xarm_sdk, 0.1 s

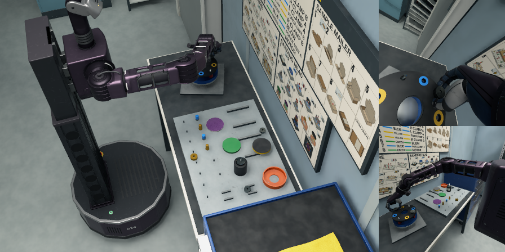R 566 105 115, 0 1 -100, 56 83 0, 29, tips 13 18 104, 20 60 105, 6 60 105, -8 34 55, -18 33 50. Base. Camera 129 -1400 1577, 12 61 -78, 96 -28 -7
arm.set_servo_cartesian([566.4, 104.8, 114.6, 179.8, -0.3, 145.6])
arm.set_gripper_position(310)
arm.move_thumb(12.7, 18.2, 104.4)
arm.move_index(19.9, 60.1, 105.2)
arm.move_middle(5.7, 60.4, 104.9)
arm.move_ring(-8.4, 33.9, 55.2)
arm.move_little(-17.8, 32.6, 49.7)
base.move(0.0, 0.0, 0.0)

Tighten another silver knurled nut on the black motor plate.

arm.set_servo_cartesian([566.3, 104.6, 113.7, 179.8, -0.3, 145.6])
arm.set_gripper_position(230)
arm.move_thumb(12.7, 22.6, 104.4)
arm.move_index(19.9, 55.2, 105.2)
arm.move_middle(5.7, 56.5, 104.9)
arm.move_ring(-8.4, 34.0, 55.0)
arm.move_little(-17.3, 32.6, 49.0)
